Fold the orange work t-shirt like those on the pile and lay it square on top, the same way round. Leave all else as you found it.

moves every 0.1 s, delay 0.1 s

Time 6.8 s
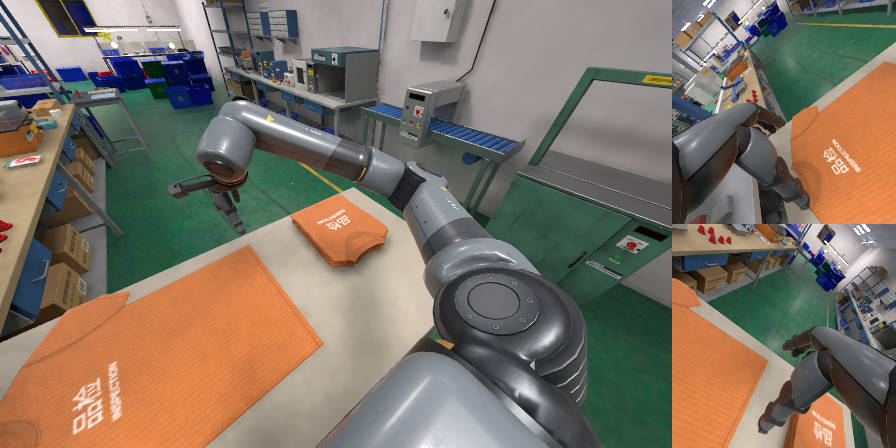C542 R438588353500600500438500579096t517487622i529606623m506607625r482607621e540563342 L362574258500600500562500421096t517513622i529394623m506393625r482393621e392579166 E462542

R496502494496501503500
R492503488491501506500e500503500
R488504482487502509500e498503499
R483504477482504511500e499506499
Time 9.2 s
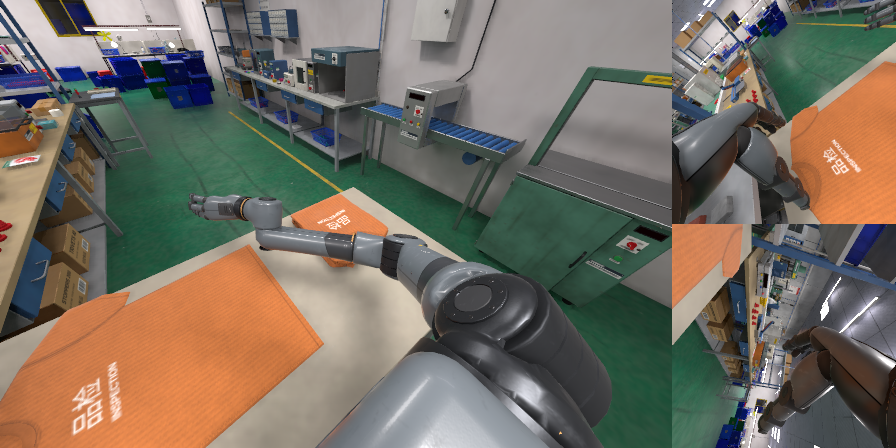C543 R411612387454545577411470465096t517487622i529606623m506607625r482607621e537597329 L362575258500600500562500421096t517513622i529394623m506393625r482393621e393579166 E462542

R516552499451530499500e491499500
R513537494459529498500e491495503
R511527491465527498500e490494504
R510520490472525497500e490493504
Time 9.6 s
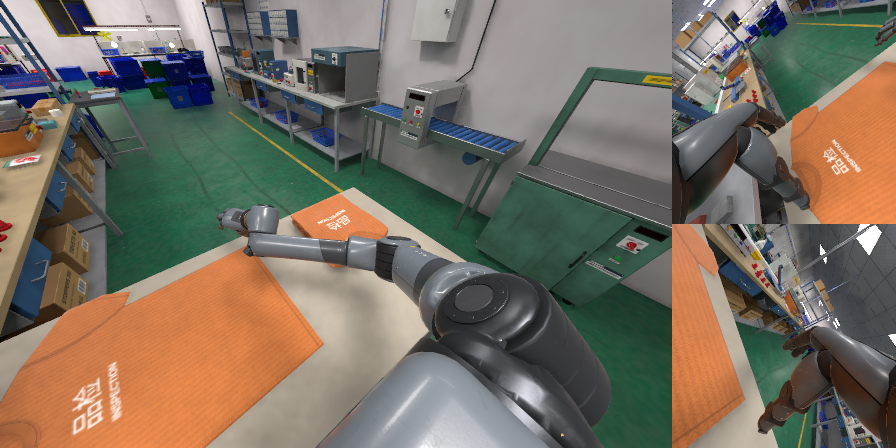C543 R419635385482589541410469530096t517487622i529606623m506607625r482607621e534598328 L362575258500600500562500421096t517513622i529394623m506393625r482393621e393579166 E462542

R510516490477522496500e491493503
R509512490481520496500e492494503
R508510490484517497500e493495503
R507507492488514497500e495495502
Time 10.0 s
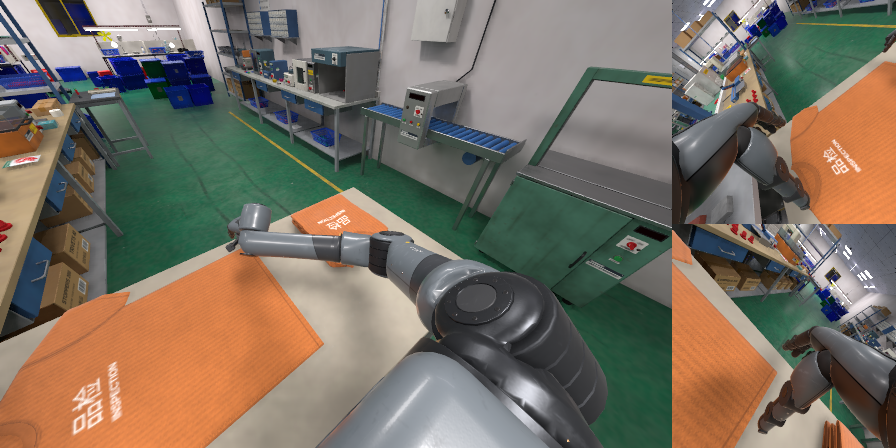C543 R424642380496599512425489565096t517487622i529606623m506607625r482607621e530596329 L362575258500600500562500421096t517513622i529394623m506393625r482393621e393579166 E462542

R505504494491511497500e496495502
R504503496494507498500
R502501498497503499500
hold
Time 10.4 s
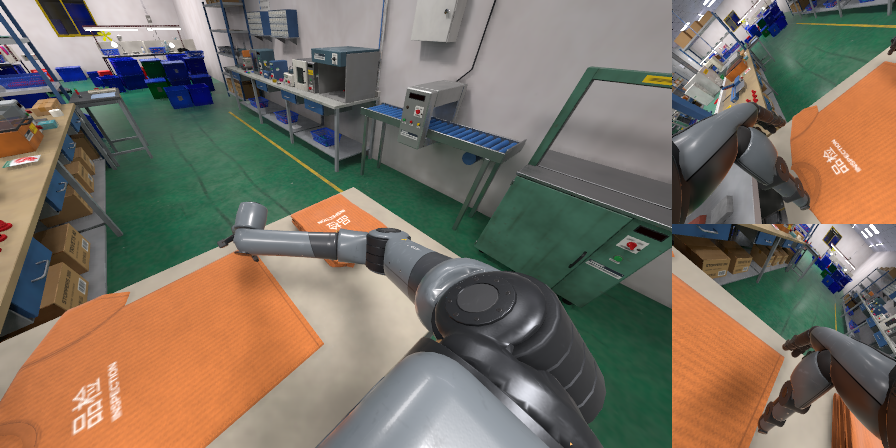C543 R426644377500600500435500576096t517487622i529606623m506607625r482607621e529594330 L362575258500600500562500421096t517513622i529394623m506393625r482393621e393579166 E462542

R500500500
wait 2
E504501
E523505
E554513
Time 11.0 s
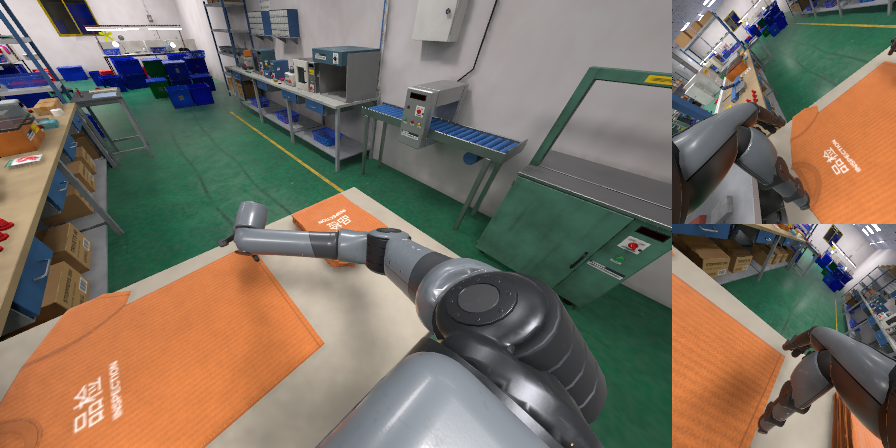C543 R427644378500600500436500577096t517487622i529606623m506607625r482607621e529594330 L362574259500600500561500421096t517513622i529394623m506393625r482393621e392579167 E463542

E587521
E612526
E621528
E612526
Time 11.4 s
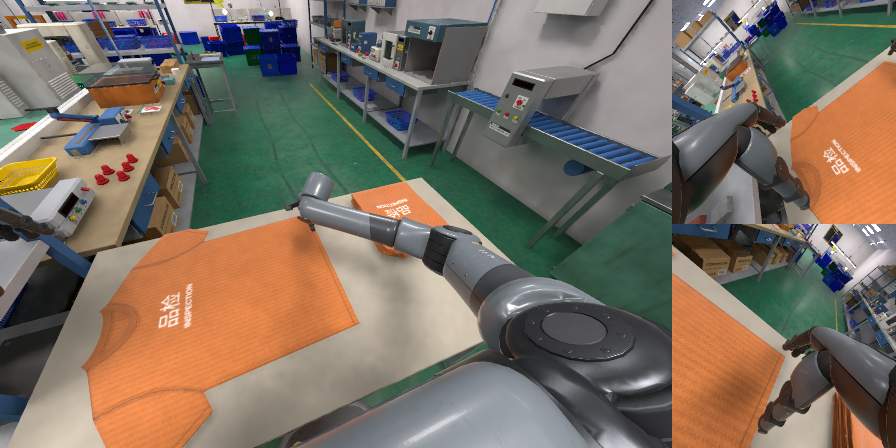C548 R486642395500600500468500595096t517487622i529606623m506607625r482607621e564592313 L383573308500600500528500404096t517513622i529394623m506393625r482393621e377577212 E484547

E585520
E550512
hold
hold
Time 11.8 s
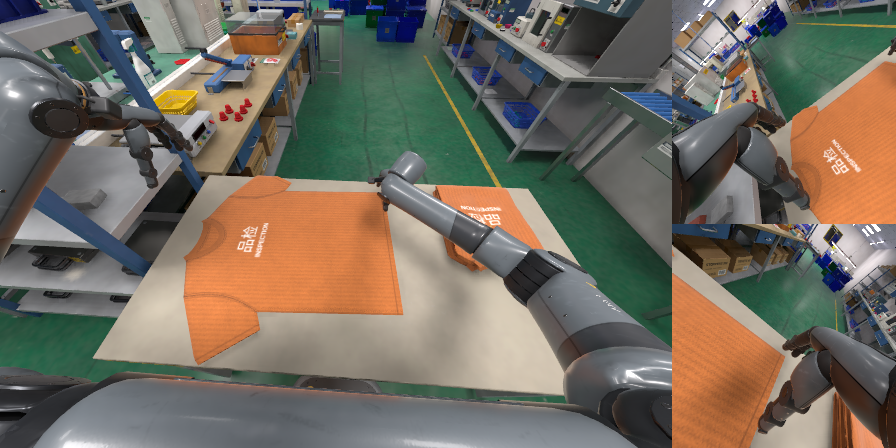C552 R544641391500600500502500600096t517487622i529606623m506607625r482607621e589591287 L417571345500600500493500400096t517513622i529394623m506393625r482393621e379576256 E504552

hold
hold
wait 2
R501501500t500503501i500497501m500496500r500496500 L497507505t500497501i500503501m500504500r500504500
R501503500t500509502i499491501m500490500r501491500 L495515511t500491502i499509501m500509500r501510500
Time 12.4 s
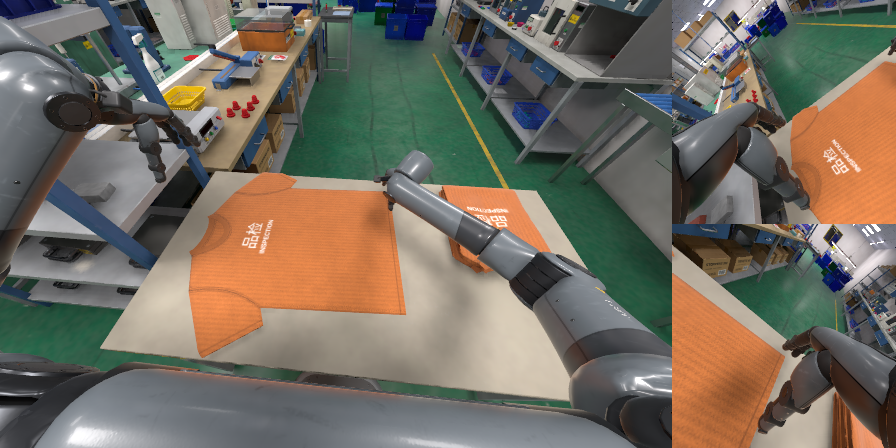C553 R547641390500600500504500600096t517487622i529606623m506607625r482607621e590590286 L419571346500600500492500400096t517513622i529394623m506393625r482393621e379576258 E505552

R501504501t500511501i499489501m500488500r501488500 L493519514t500489501i499511501m500512500r501512500
R500504501t500507501i500495500m500495500r501490500 L492520514t500493501i500505500m500510500r500505500
R500505501t500504500i500496500m500495500r500495500 L492522516500499500500t500496500i500504500m500505500r500505500
R501505500t500502500i500498500m500499500r500498500 L492523517t500498500i500502500m500501500
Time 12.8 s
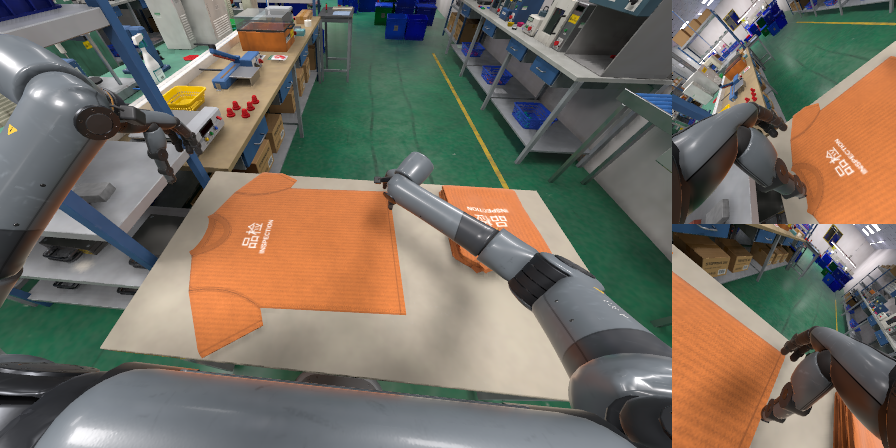C553 R547642390500600500504500600081t517498624i528595625m506596625r483595621e590591286 L416578351500600499492499400081t517502624i528405625m506405625r483404621e380577258 E505552

R501505501t500512501i500493501m500496500 L493525518t500488501i499507501m500502500
R501506501500501500500t500501500i500499500m500499500 L493527518t500499500i500501500m500501500
R500506501t500509500i500495500m500496500 L492529519501499500500t500492500i500505500m500504500
R501506501t500496499i500501499m500499500 L491531520t500504499i500498499m500499500
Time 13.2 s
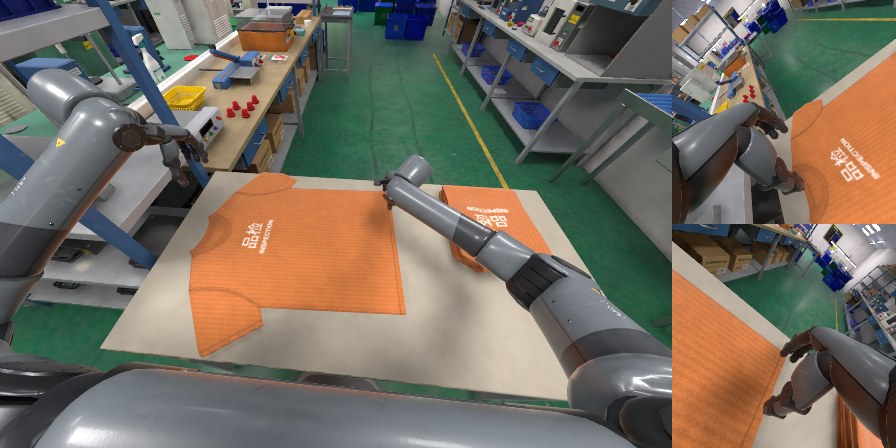C553 R547644391500600500505500600070t517505624i528591625m506593625r483593621e589592286 L413589359500600499492499400070t517495624i528409625m506408625r483407621e381580259 E505552

R501507501 L491533521m500499500
R501508501i500503500m500501500 L491534520
R500507501 L492534521501499500500
R500507500 L491535522
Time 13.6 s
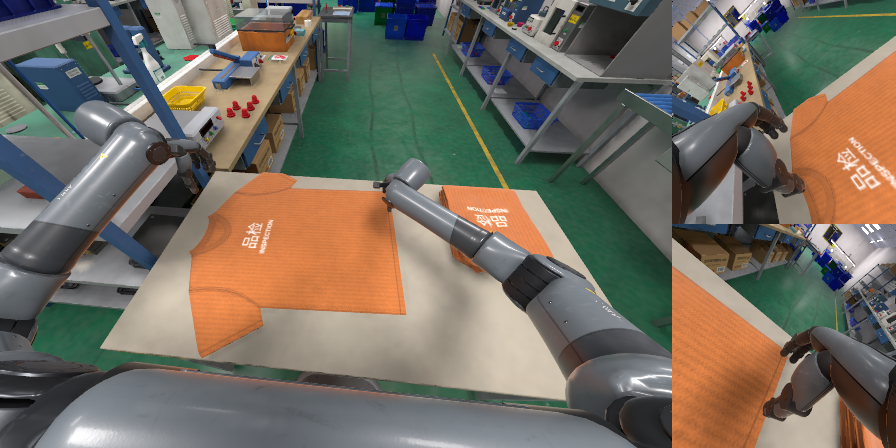C553 R548648391500600500505500600073t517502624i528592625m506592625r483593621e588592286 L409604368500600499493499400074t517498624i528408624m506407625r483407621e383583262 E505552

R500507500 L491537522
R501507500 L491537522500499500500
R501507501 L492537523
R501507502 L494536523
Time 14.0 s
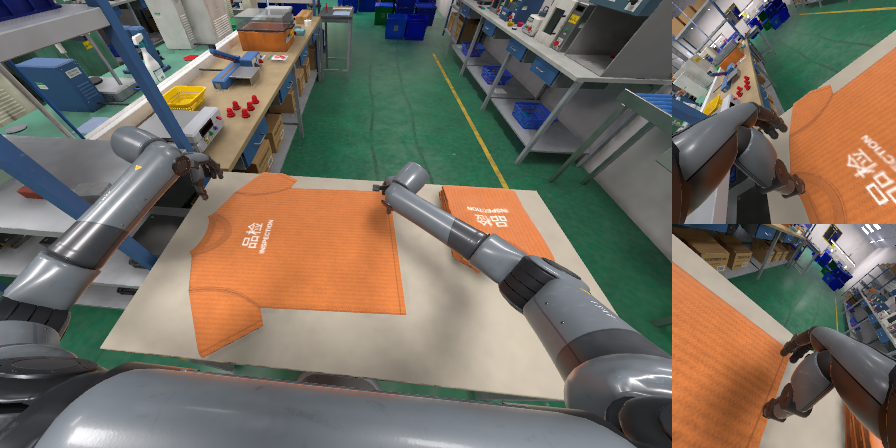C553 R548651391500600500505500600074t517501623i528592625m506592625r483593621e587593286 L405620378500600499494499400075t517499623i528408624m506407625r483407621e388588267 E505552

R501507502 L495535521501499500500
R501507501 L495534518
R500507500 L494533516
R499507499 L493531515
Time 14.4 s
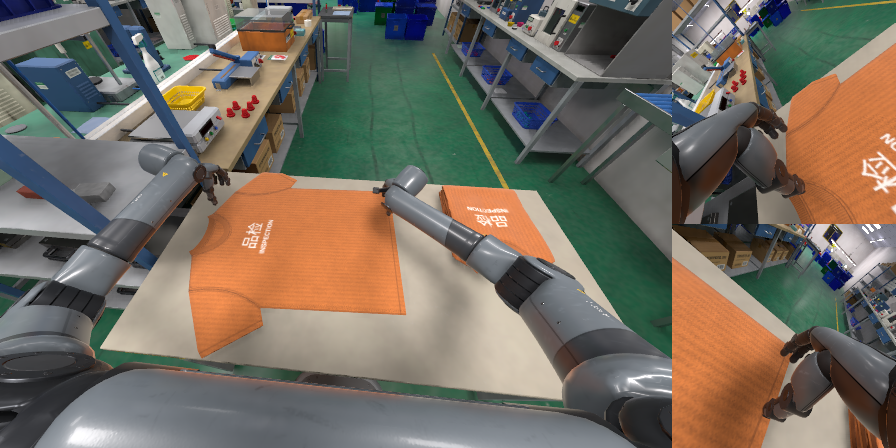C553 R548654392500600500505500600075t517501623i528592625m506592625r483593621e585594286 L402635387501600499495499400075t517499623i528408624m506407625r483407621e394592274 E505552

R500506499 L494529515
R501505500 L495529514
R501504500 L496525512
R500504500 L496523511
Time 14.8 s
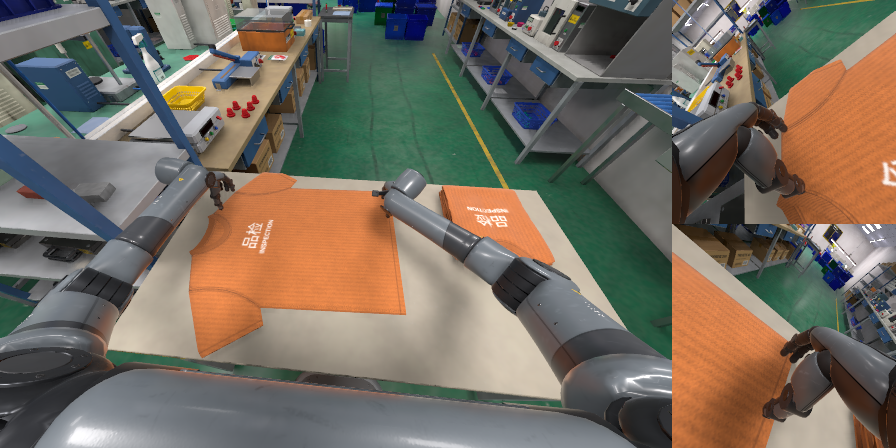C553 R548656392500600500505500600075t517501623i528592625m506592625r483593621e584595286 L400649394501600499495499400075t517499623i528408624m506407625r483407621e400594280 E505552

R500503500 L497520509
R500503500 L498516507
L499509504
R500500499
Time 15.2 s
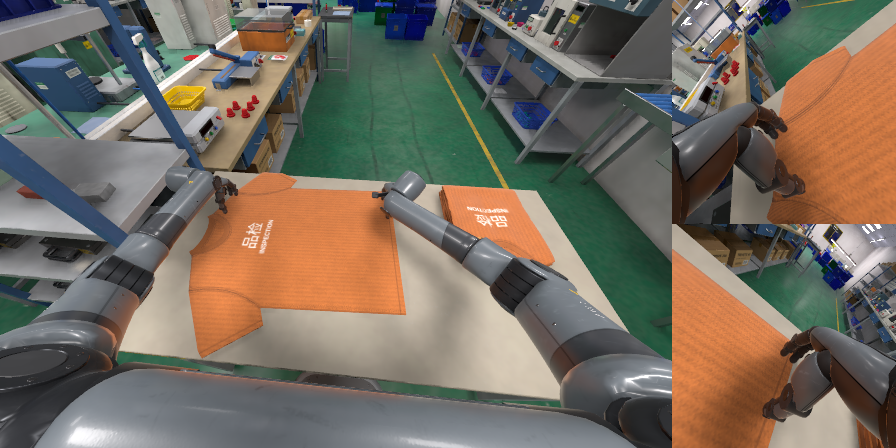C553 R548658392500600500505500600075t517501623i528592625m506592625r483593621e584595286 L398658398501600500495500400075t517499623i528408624m506407625r483407621e406594286 E505552

hold
hold
R500500500 L500500500
R500501500 L500502500
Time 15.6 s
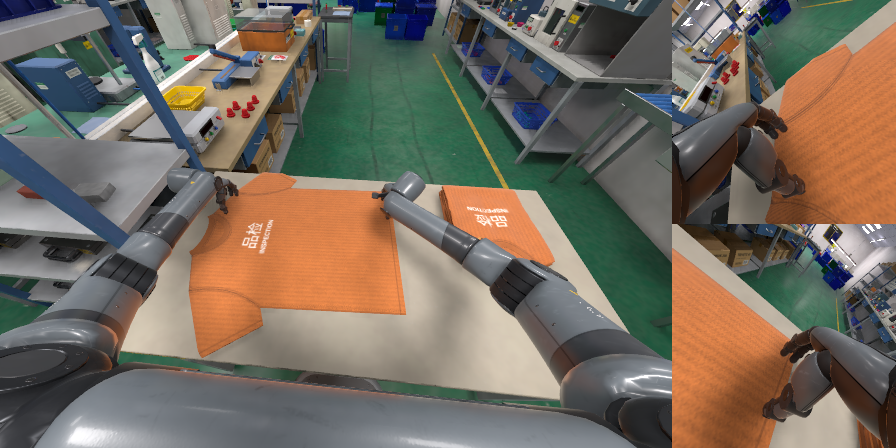C553 R548658392500600500505500600075t517501623i528592625m506592625r483593621e584595286 L398658398500600500495500400075t517499623i528408624m506407625r483407621e406594287 E505552

R500503500 L500503500
R500503500 L500503500
R500503500 L500502500
R500503500 L500503500
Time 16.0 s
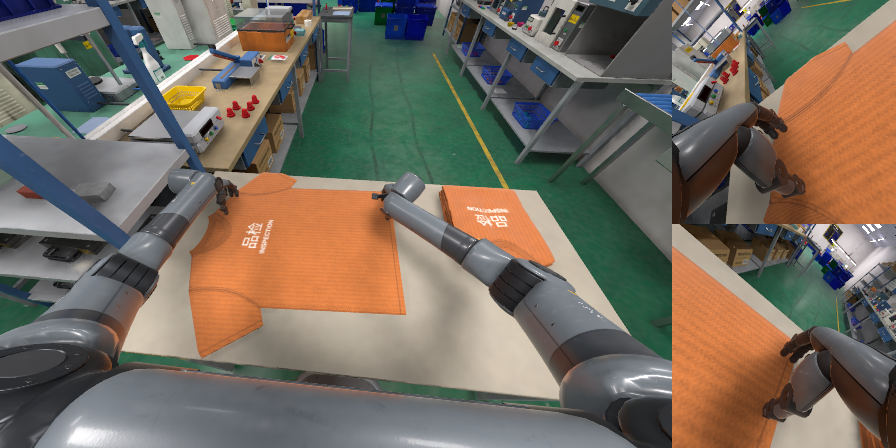C553 R548659392500600500505500600075t517501623i528592625m506592625r483593621e583596286 L398660398501600500495500400075t517499623i528408624m506407625r483407621e407594287 E505552

R500503500 L500503500
R500503500 L500503500
R500503500 L500503500
R500504499 L500503499
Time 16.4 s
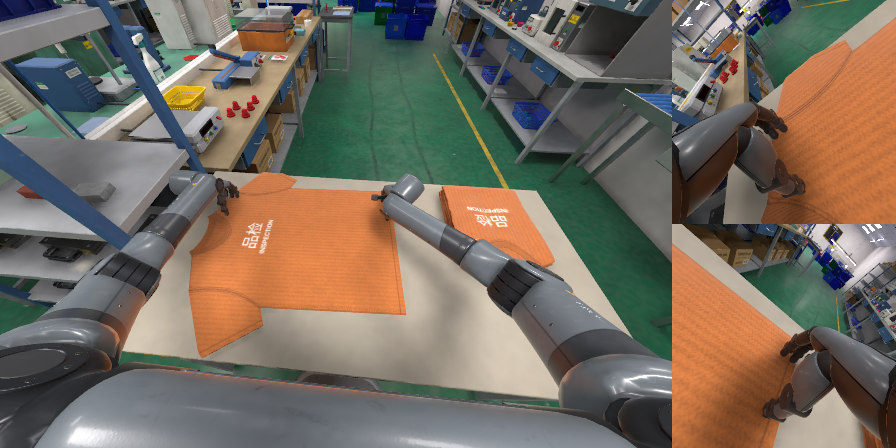C553 R548661392500600500505500600075t517501623i528592625m506592625r483593621e583596286 L398661398500600500495500400075t517499623i528408624m506407625r483407621e408595287 E505552

R500504499 L500503499
R500503500 L500503500
R500503500 L500504500
R500504500
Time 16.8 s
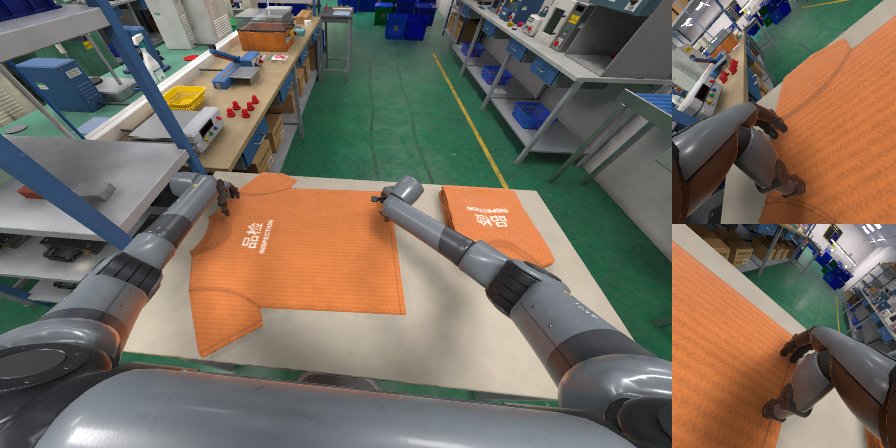C553 R548662392500600500505500600075t517501623i528592625m506593624r483593621e582596286 L398662398500600500495500400075t517499623i528407624m506407624r483407621e408595288 E505552

R500504500 L500504500
R500504500 L500505500
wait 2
Rt500506500i500496500m500495500r500495500 Lt500494500i499506500m500505500r500505500
R500505500
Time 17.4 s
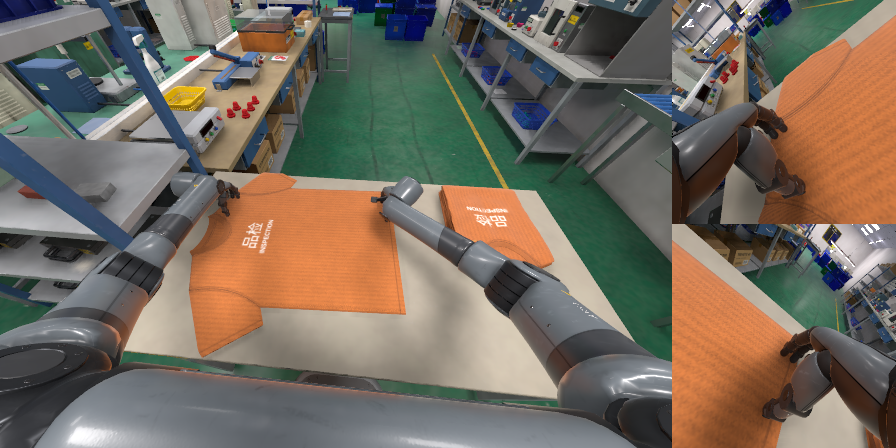C553 R548662393500600501505499600075t517501623i528592625m506593624r483593621e582597286 L398662399500600501495501400075t517499623i528408624m506408624r483407621e408595289 E505552

Ri500495500m500495500r500495500 Lt500494500i499506500m500505500r500505500
Rt500506500i500495500m500495500r500495500 L500505499t500494500i499506500m500505500r500505500
Rt500506500i500495500r500495500 Lt500494500i499506500r500505500
Rt500506500i500495500m500495500r500495500 Lt500493500i499506500m500505500r500505500
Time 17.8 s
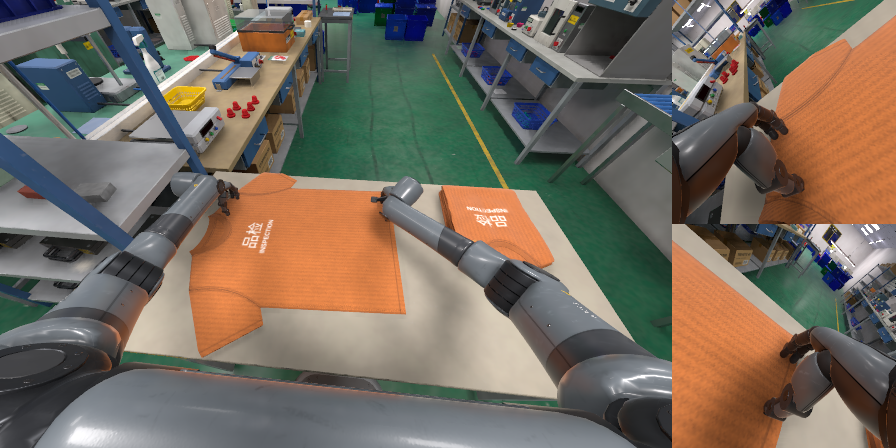C553 R548662393500600501505499600069t517504623i527589625m506591624r484586621e582597286 L398662399500600501495501400068t517496623i527414624m506409624r484414621e408595289 E505552

Rt500506500i500495500m500495500r500495500 Li499506500m500505500r500505500
Rt500506500i500495500m500495500r500495500 L500506499t500493500i499506500m500505500r500505500
Rt500506500i499495500m500495500r500495500 Lm500505500r500505500
Rt500507500i499495500m500495500r500495500 Lt500493500i500505500m500505500r500505500
